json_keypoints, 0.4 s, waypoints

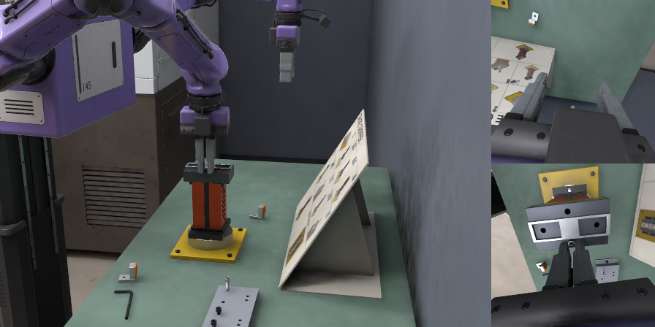R 372 -22 195, 0 0 -100, 98 20 0, 9. L 461 337 330, 0 -1 -100, -12 99 -1, 72. Base. Camera 788 -1147 593, -27 91 -31, 96 28 0
{"right": {"points": [372.4, -22.2, 314.7, 358.2, -25.2, 194.7, 386.4, -19.4, 194.7]}, "left": {"points": [461.4, 337.8, 450.5, 455.3, 382.5, 330.2, 466.7, 291.6, 330.7]}, "base": [0.0, 0.0, 0.000]}

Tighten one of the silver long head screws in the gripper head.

{"right": {"points": [368.4, -22.6, 314.6, 358.3, -21.3, 194.6, 378.2, -24.0, 194.5]}, "left": {"points": [461.3, 337.5, 450.6, 455.1, 382.4, 330.4, 466.5, 291.5, 330.8]}, "base": [-0.1, 0.0, 0.000]}
